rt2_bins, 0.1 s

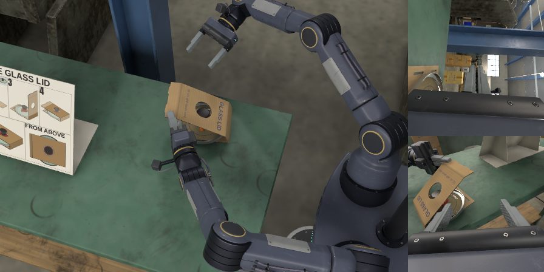R 651 -372 121, 41 83 -38, 90 -44 -1, 88. L 667 -128 115, 59 -81 2, -3 0 100, 2. Camera 291 665 1394, 17 -50 -85, -95 -30 -1

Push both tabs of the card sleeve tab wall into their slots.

0 128 128 128 128 128 128 52 128 128 127 127 133 128 254
